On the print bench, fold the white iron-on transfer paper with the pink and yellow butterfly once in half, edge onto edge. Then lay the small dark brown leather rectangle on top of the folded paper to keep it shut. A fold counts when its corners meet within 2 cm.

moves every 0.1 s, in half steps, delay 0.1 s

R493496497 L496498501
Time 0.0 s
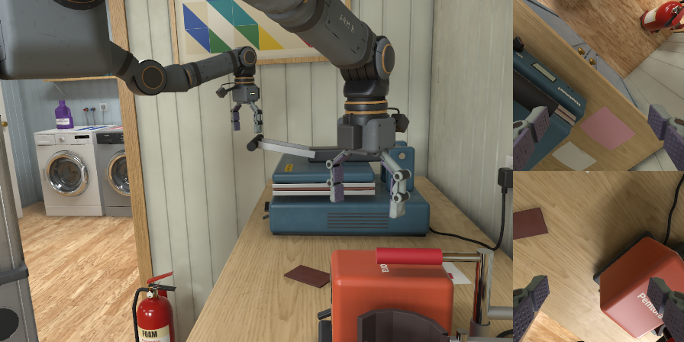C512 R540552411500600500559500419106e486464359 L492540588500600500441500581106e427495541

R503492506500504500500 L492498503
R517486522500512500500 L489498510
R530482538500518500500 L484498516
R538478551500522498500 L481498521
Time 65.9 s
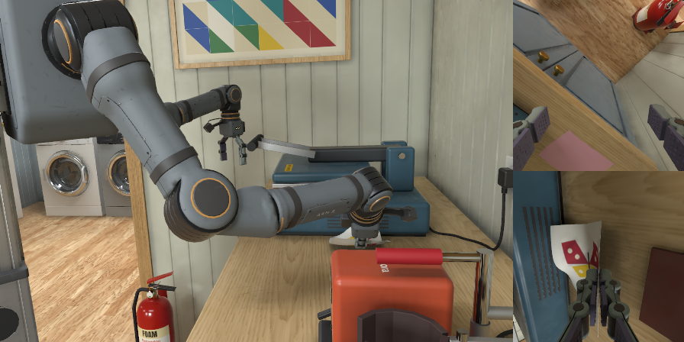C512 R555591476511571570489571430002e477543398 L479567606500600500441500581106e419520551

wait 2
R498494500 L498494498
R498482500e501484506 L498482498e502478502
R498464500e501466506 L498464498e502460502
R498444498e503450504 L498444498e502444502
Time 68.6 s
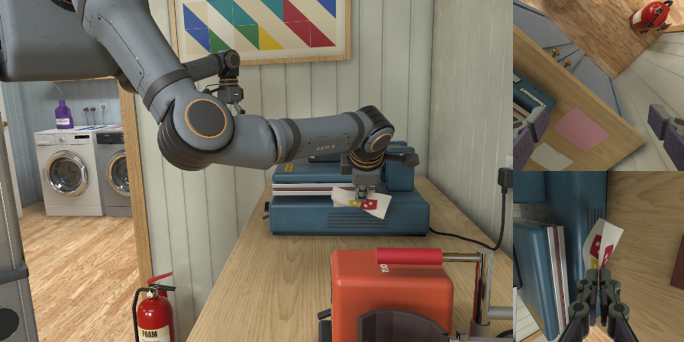C512 R555563476511571570489571430001e477515398 L479539606500600500441500581106e419492551

R498488500
hold
hold
R498496498
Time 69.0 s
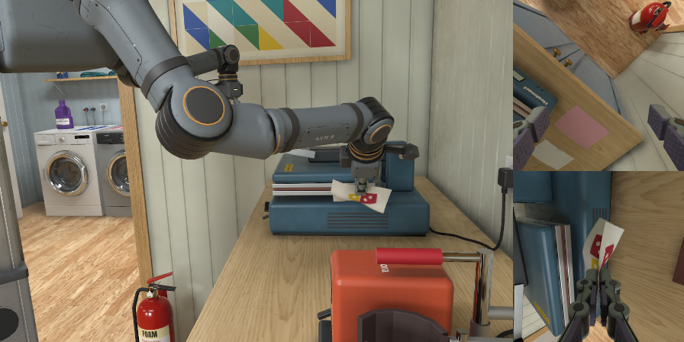C512 R555560476511571570489571430001e477512398 L479536606500600500441500581106e419489551

hold
L495498497500500500496
R482502501500492500500 L491522477492490501500
R462508502500480500500 L483554450480478501492
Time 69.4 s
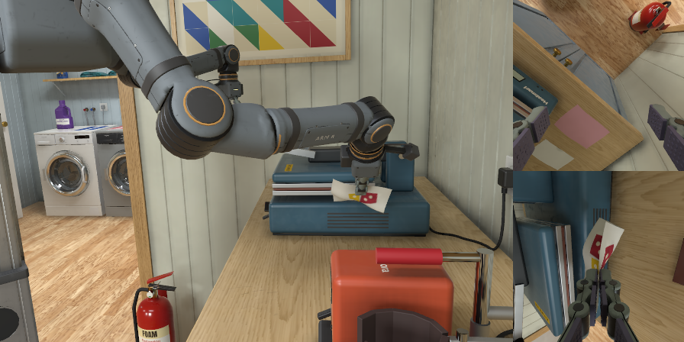C512 R555560476511571570489571430001e477512398 L479536606500600500441500581105e419489551

R444512504500470500500 L477586423472468502500
R436514503500464500500 L472604405466462503495
R432514502502462500500 L469608395466460503500
R432514502502462500500 L468606390464460503495
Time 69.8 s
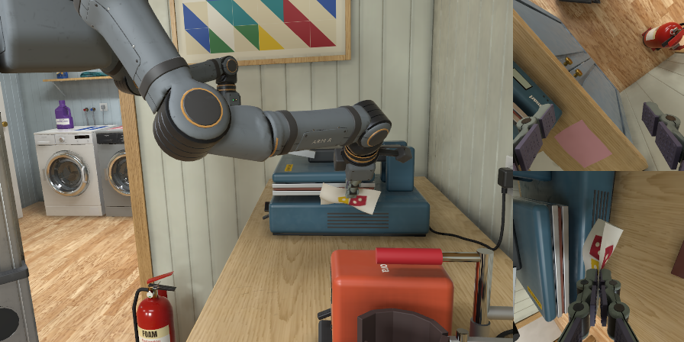C512 R548562476502571570498570429001e475513398 L476547597499599488431508571093e416495548

R434516502500462500500 L469596387464460503500
R434514504500462500500 L471586387464460503496
R434516502500462500500 L474572391464462503500
R434516502500460500500 L474560393464462503494
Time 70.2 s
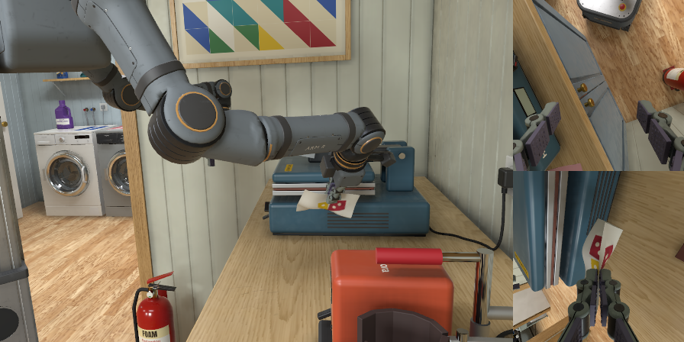C512 R538564477488571570512571430001e474514399 L472563579502595469416519552084e409505543

R434516502500460500500 L475544395466464503500
R434514502500462500500 L475530397468466505493
R432514504500462500500 L477516398470468504500
R430516504500462500500 L480506402472468504493
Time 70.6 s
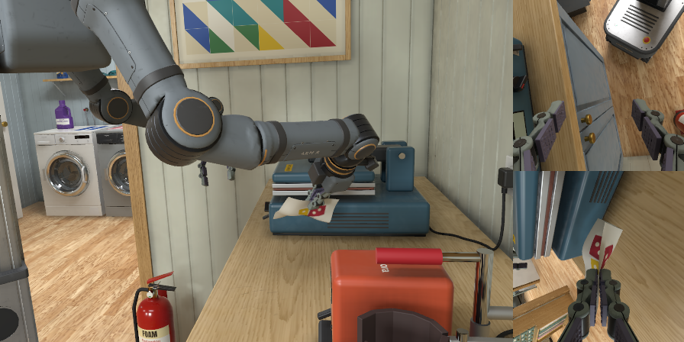C512 R528567477473571566527571435001e472515401 L468572563508588454408524529073e402512536

R430520504500462500500 L485500409472470502500
R432522508500462500500 L490498415472470502496
R441526509500468500500 L497498422470468502500
R451528513500476500500 L503502423470466502500
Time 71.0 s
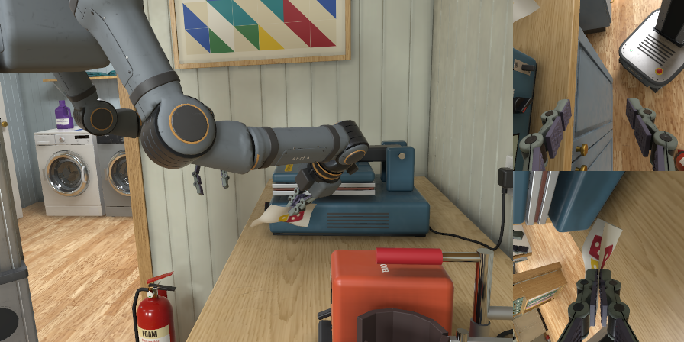C512 R517571478460570559539571442001e469517405 L466573548516581443404525509063e394518529

R462532516500484500500 L511506424468464503500
R470534518500492498500 L519510420466462503500
R478538515 L527516421464462503500
R487538510 L531520421464462503500
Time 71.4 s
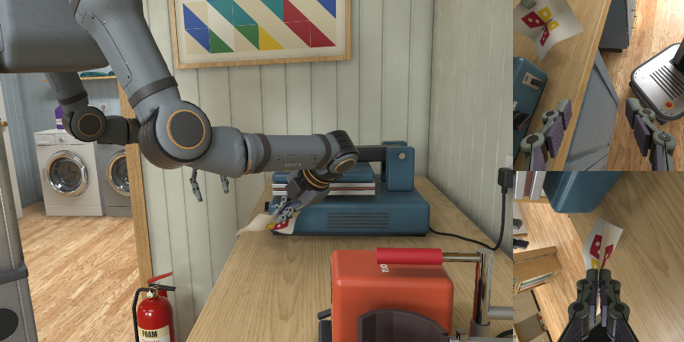C512 R510576481454570554546571447001e467519410 L467574535526571434404523486064e389521523

R496538501 L539524422464460503500
R503536493 L545528423466460503500
R506534489 L553534421466460503500
R508532487 L559538423466460503500
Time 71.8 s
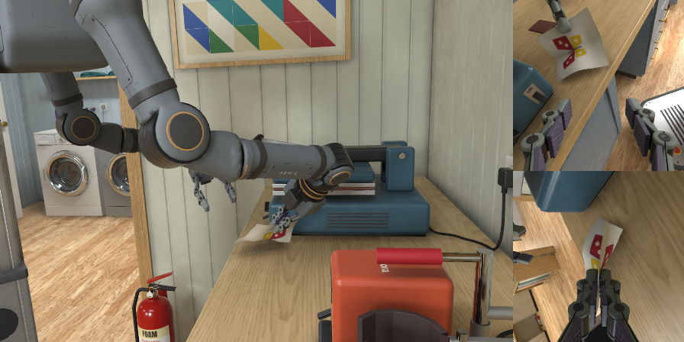C512 R509582482454570554546571447001e467519413 L473578523540558429409516462064e388522516

R510532488 L562540426466460503500
R508530489 L563540432466460503500
R505524491 L547530451474470504500
hold
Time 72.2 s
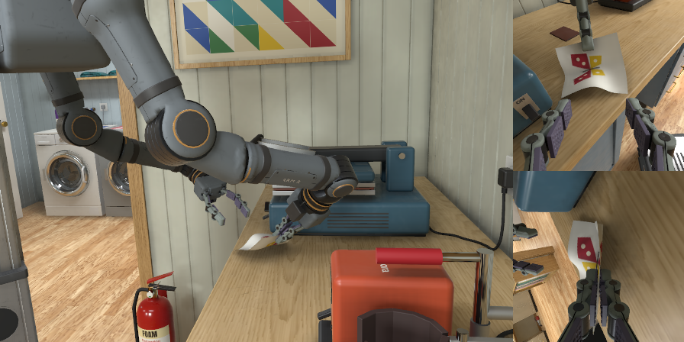C512 R511588480454570554546571447001e469518414 L483584511554545429419505441064e391523510

L509504491496492501500
hold
hold
hold
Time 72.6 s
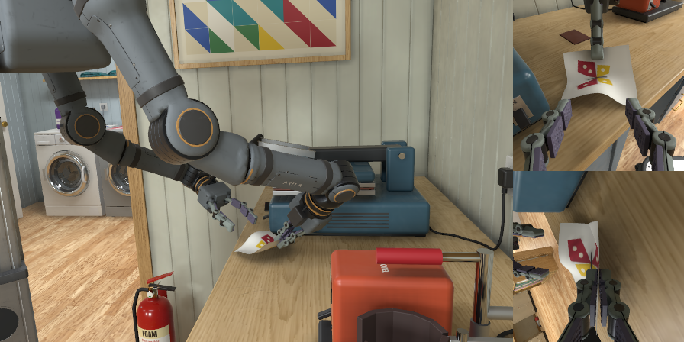C512 R511589479454571554546571447001e470518415 L487587507559541431424500435064e393522509

hold
hold
L500498500
hold
hold
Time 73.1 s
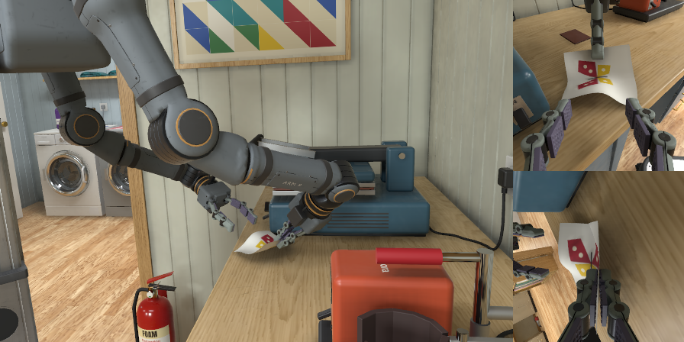C512 R511589479454571554546571447001e470518415 L487587507560541431424500435064e393522509

hold
R498498498 L513498480
L527500462
L535506448498500498500
L534514453
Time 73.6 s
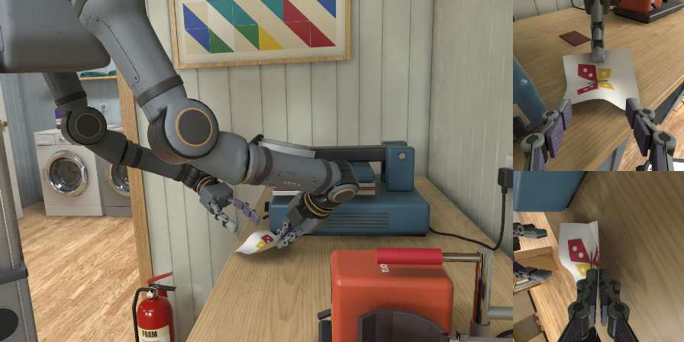C512 R511589479454571554546571446001e470518415 L489587504560541431424500435064e395522508

L521524467
L514532482
L503536492
L501532496
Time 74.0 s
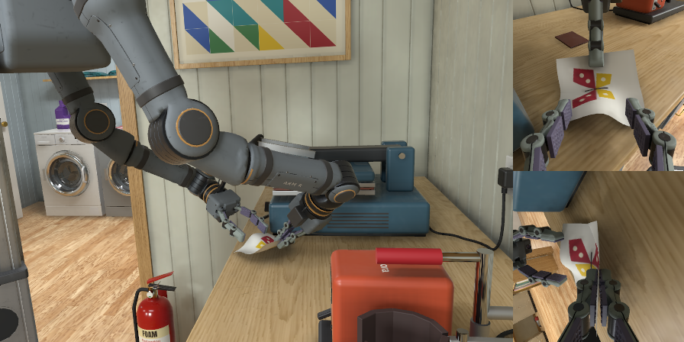C512 R511589479454571554546571447001e470518414 L493591499560540431424500435064e400520507

L498522498
hold
hold
hold
